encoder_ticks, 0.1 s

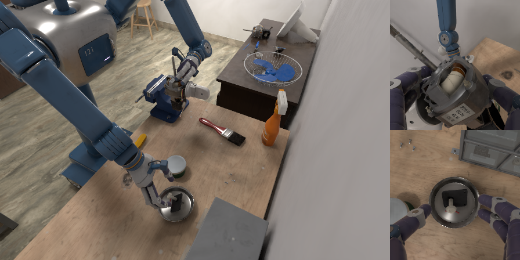R joints 138 20 92 7 -17 47, 680 -307 106, 49 14 -86, 33 -94 3, 67, tips 0 -43 146, 12 41 147, -12 41 147. L joints 137 -5 104 98 -87 -108, 552 -34 269, 8 -100 -3, -64 -3 -77, 67, tips 0 46 145, 12 -35 146, -12 -41 146. Torso joints 655. Camera 889 -551 726, -30 60 -74, 89 46 2
3615,2271,3096,2128,1858,2579,67,0,-43,146,12,41,147,-12,41,147,3612,1986,3227,3168,1053,824,67,0,46,145,12,-35,146,-12,-41,146,655

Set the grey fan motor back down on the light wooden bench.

3618,2273,3100,2124,1859,2581,67,0,-43,146,12,42,147,-12,42,147,3617,1986,3231,3168,1054,823,52,0,9,136,12,-8,139,-12,-9,137,655
